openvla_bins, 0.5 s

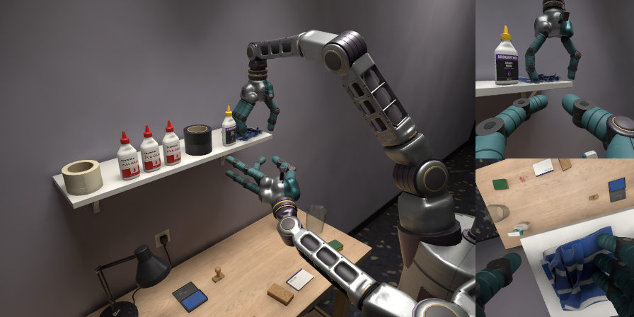R 93 -143 1502, 2 90 43, -90 20 -39, 127, tips 0 -73 232, 37 83 234, 0 82 234, -37 82 234. L 128 12 1282, -13 -64 76, 99 -6 12, 23, tips 0 27 232, 37 -164 207, 0 -24 234, -37 -164 207. Camera 2103, -1 -91 -42

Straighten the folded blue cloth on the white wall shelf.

134 128 131 125 126 132 145 128 128 128 128 121 129 128 121 129 128 119 129 128 128 128 128 128 128 30 128 128 128 128 128 128 128 128 128 128 128 128
